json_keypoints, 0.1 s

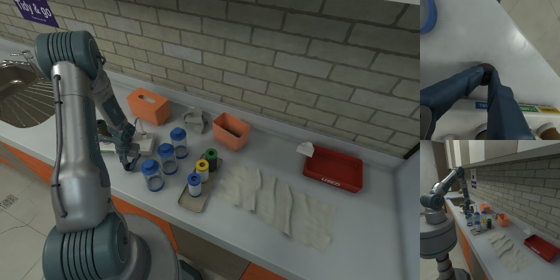R 345 361 38, -9 16 -98, -49 85 19, 14. Base. Camera 49 -263 901, 56 33 -76, 53 -85 1
{"arm": {"points": [356.1, 341.5, 156.1, 353.1, 346.3, 35.0, 336.4, 375.4, 41.4]}, "base": [0.0, 0.0, 0.000]}

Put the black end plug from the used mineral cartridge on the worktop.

{"arm": {"points": [355.8, 341.2, 153.9, 350.4, 350.0, 33.7, 338.4, 371.1, 38.3]}, "base": [0.1, -0.1, 0.000]}
